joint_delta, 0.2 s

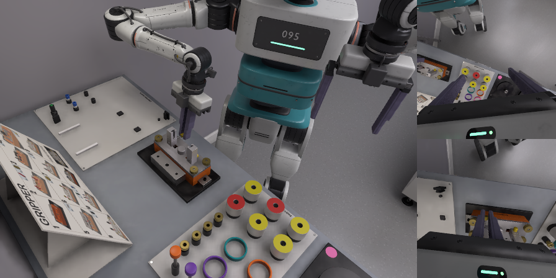R joints 78 63 -85 137 74 -92 104, 338 -243 920, 12 -7 -99, 50 87 0, 11. L joints 134 37 -107 99 -54 96 -121, 407 167 1174, 0 0 -100, 0 100 0, 128. Torso joints 387. Base. Camera 1012 -13 1613, -69 -15 -71, -29 95 8

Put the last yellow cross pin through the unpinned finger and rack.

R501507510472543511460489 B500500500
